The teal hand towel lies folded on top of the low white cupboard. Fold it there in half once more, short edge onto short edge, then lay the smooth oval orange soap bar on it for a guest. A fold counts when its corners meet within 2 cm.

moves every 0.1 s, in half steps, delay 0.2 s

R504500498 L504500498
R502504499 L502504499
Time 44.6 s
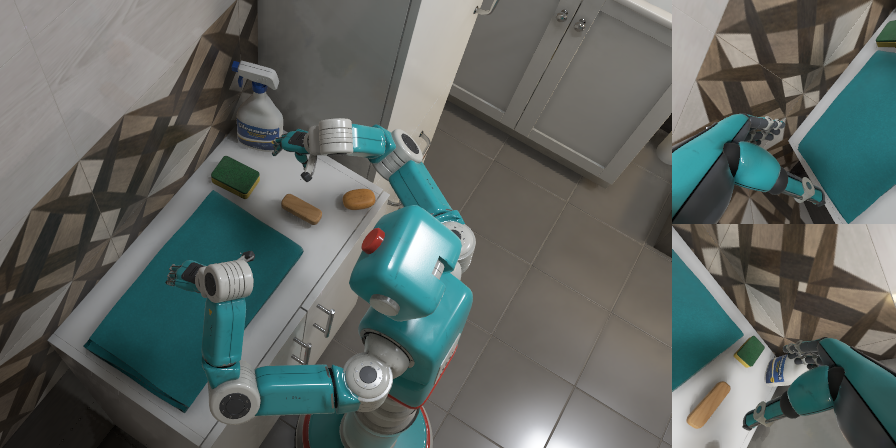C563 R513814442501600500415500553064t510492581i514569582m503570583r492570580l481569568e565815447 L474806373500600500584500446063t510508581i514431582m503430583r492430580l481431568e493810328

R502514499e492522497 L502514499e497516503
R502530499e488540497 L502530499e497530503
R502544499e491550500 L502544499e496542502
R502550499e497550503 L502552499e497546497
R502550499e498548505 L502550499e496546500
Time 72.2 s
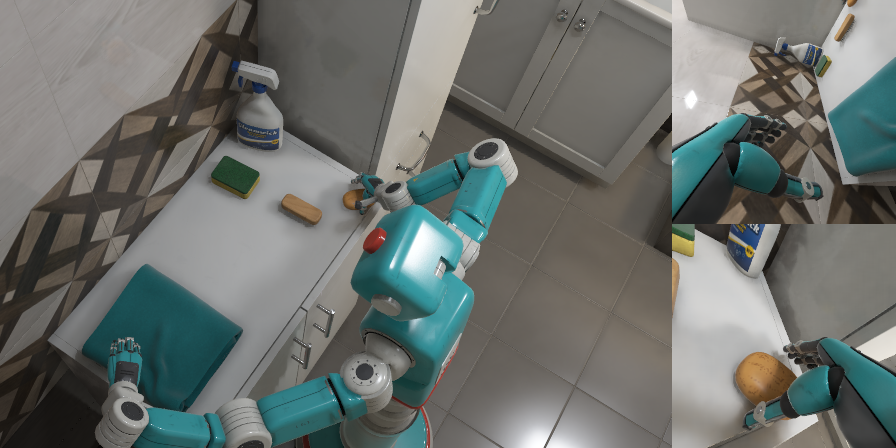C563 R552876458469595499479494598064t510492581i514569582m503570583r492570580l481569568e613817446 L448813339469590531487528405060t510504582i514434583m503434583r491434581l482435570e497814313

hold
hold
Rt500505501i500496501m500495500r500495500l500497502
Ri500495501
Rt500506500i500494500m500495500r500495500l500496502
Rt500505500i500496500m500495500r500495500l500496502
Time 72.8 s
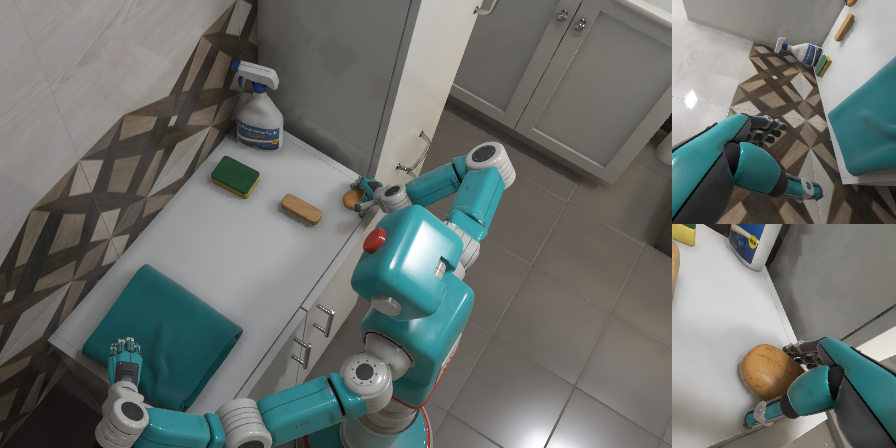C563 R552879458469595499479495598063t510495582i514567583m503567583r492567580l481567568e613820446 L448813339469590531487528405060t510504582i514434583m503434583r491434581l482435570e497814313

Rt500504500i500496500m500495500r500495500
Rt500505500i500495500m500495500r500495500l500497501
Rt500505500m500495500r500495500l500496501
Rt500505500i500496500m500495500r500495500
Rt500505500i500496500m500495500r500495500l500492501
Rt500499500i500495500m500499500r500495500
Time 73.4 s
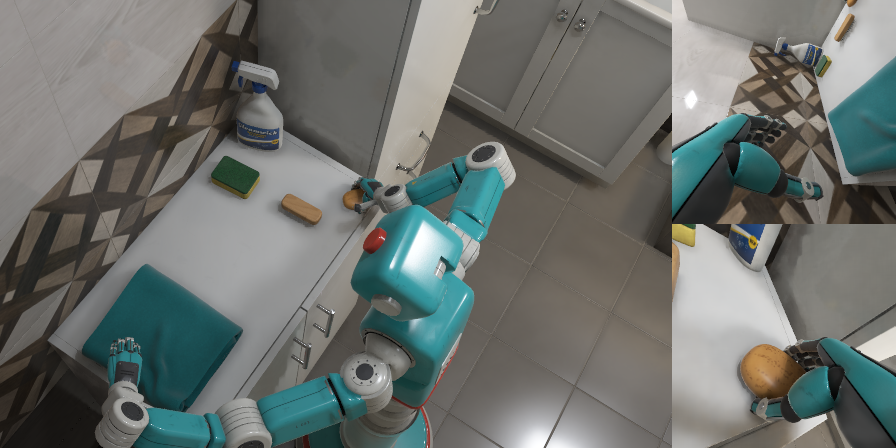C563 R552879458469595499479495598046t510503582i514558583m503559583r492559580l481561571e613820446 L448813339469590531487528405060t510504582i514434583m503434583r491434581l482435570e497814313

Rt500502500i500499500
Rt500509500i500498500m500499500r500499500
Rt500515499i500497500m500497500
hold
Ri500494500m500496499
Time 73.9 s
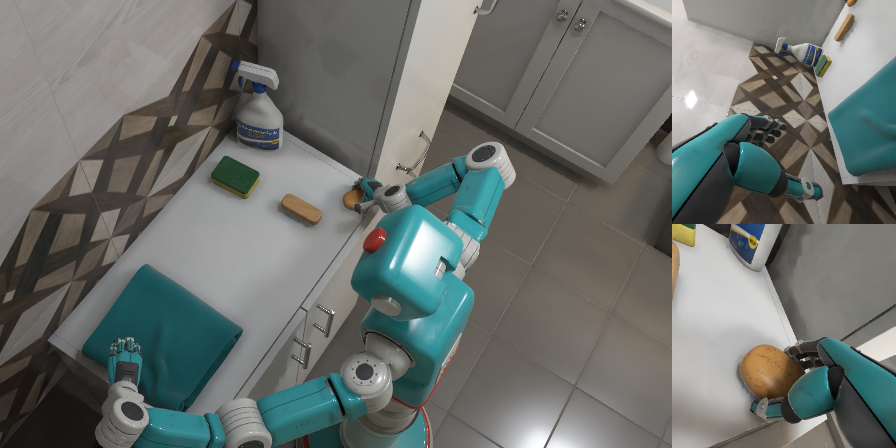C563 R552879458469595499479495598044t510502582i514556583m503557583r492554580l481553572e613820446 L448813339469590531487528405060t510504582i514434583m503434583r491434581l482435570e497814313

Rt500511499
hold
R502496499
R502484499
R502468499503500501500
R498454495503498503500
R490444487506494504500
R471442471506488504500
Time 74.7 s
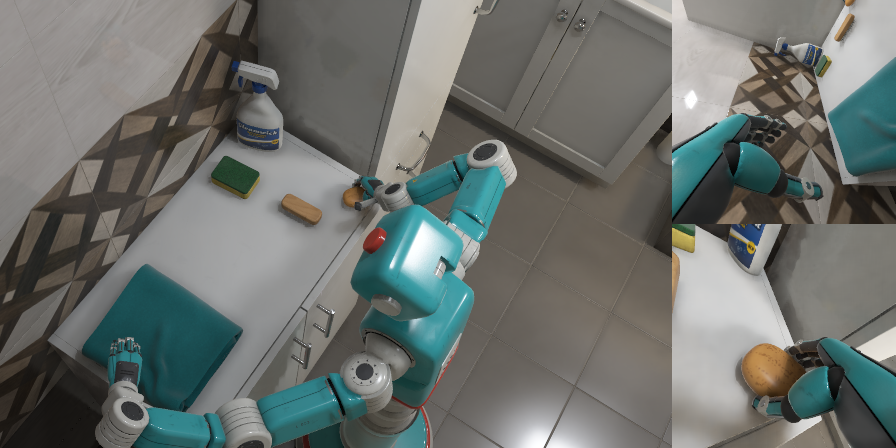C563 R552875458469595499479494598042t510505582i514557583m503557583r492556580l481553572e613817446 L448813339469590531487528405060t510504582i514434583m503434583r491434581l482435570e497814313

R455448455506482504500
R440462441504476505500
R433474434504474505500
R430482429502474505500
R429484427502474505500
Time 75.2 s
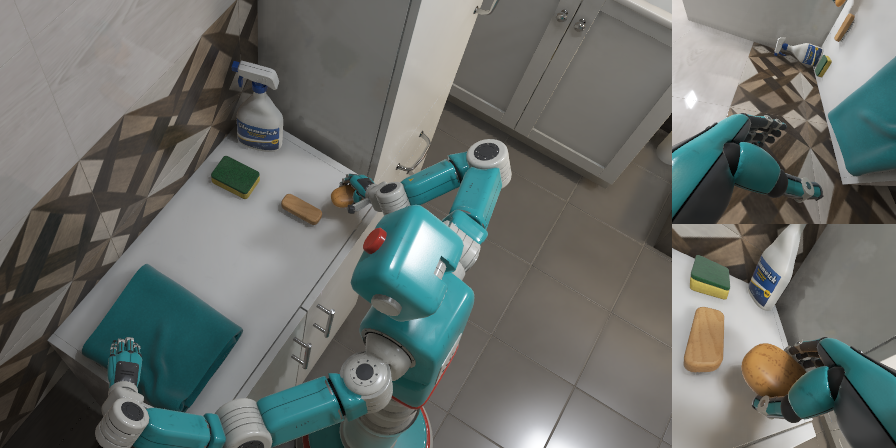C563 R543862449466594500467488594042t510505582i514557583m503557583r492556580l481553572e611821447 L448813339469590531487528405060t510504582i514434583m503434583r491434581l482435570e497814313

R429488427500474504500e412568485
R428490429500474504500e410550482
R428492429500474504500e410540475
R428494429500474504500e412532470
R428496429499474503500e414522466
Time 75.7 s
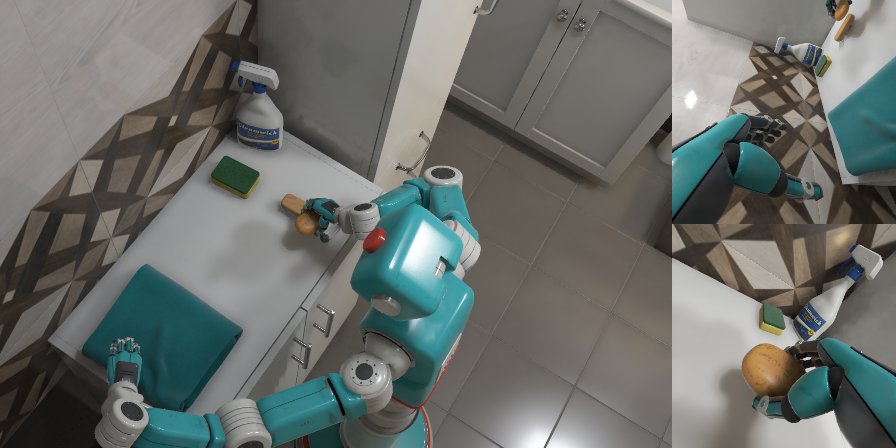C563 R523859430463593493446485583042t510505582i514557583m503557583r492556580l481553572e591842444 L448813339469590531487528405060t510504582i514434583m503434583r491434581l482435570e497814313

R428498429499476503500e418514465
R429498431499476503500t499512499
R427498432499474503500
R427498432496474502500
R428500434496474502500
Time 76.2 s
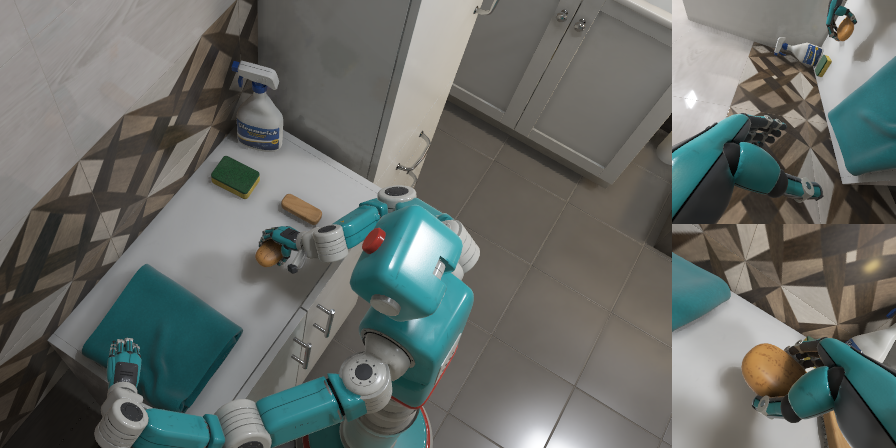C563 R503858411464592484429484569042t510505582i514557583m503557583r492556580l481553572e568848435 L447813339469590531487528405060t510504582i514434583m503434583r491434581l482435570e497814313

R428500434496474502500
R428500434496476502500
R426500435496478502500e443472447
R428504434496480502500e443460447
R434512438496484502500e446454445
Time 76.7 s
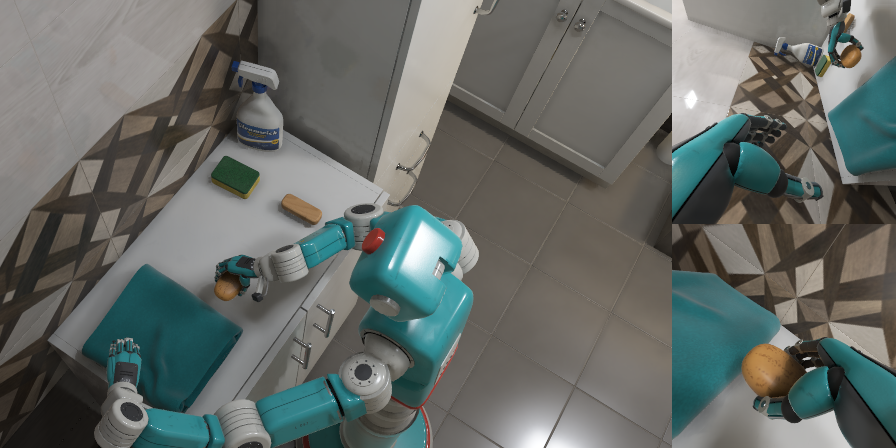C563 R482858392468591474415485550042t509505582i514557583m503557582r492556580l481553572e552845422 L447813339469590531487528405060t510504582i514434583m503434583r491434581l482435570e497814313

R442520445496488500500e454454442
R456530461e465462443
R471538476497498499500e478472446
R484536485497498497500e485478452
R491526491e490484458
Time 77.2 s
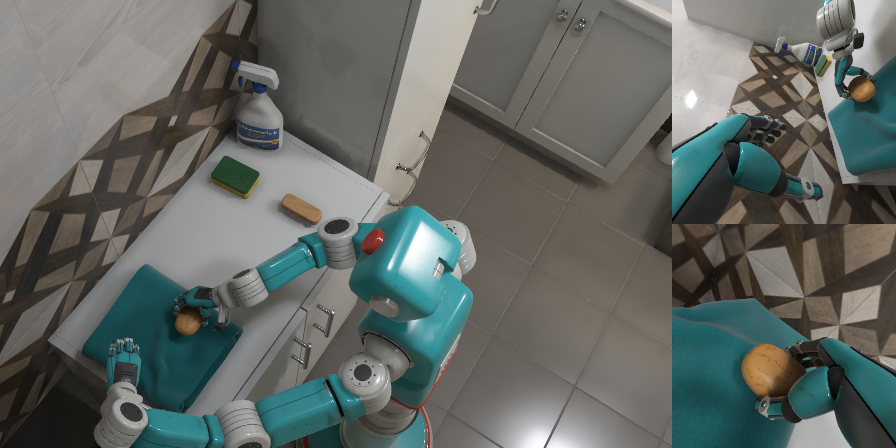C563 R465863376473591468409486538042t509505582i514557583m503557582r492556580l481553572e539835408 L447813339469590531487528405060t510504582i514434583m503434583r491434581l482435570e497814313

R498512496t501512499m500496500
hold
hold
hold
hold
